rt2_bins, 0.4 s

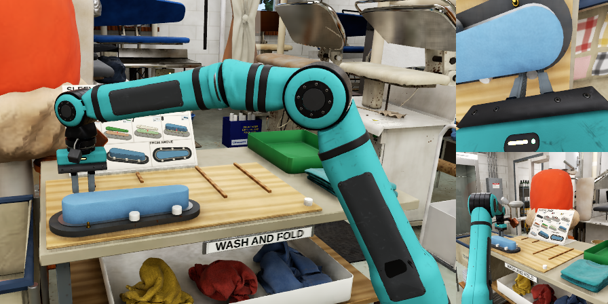R 847 274 58, 0 0 -100, 51 86 0, 23. Base. Camera -37 863 490, 58 -76 -29, -79 -61 4

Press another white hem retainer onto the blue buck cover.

0 128 129 120 128 128 128 220 128 128 128
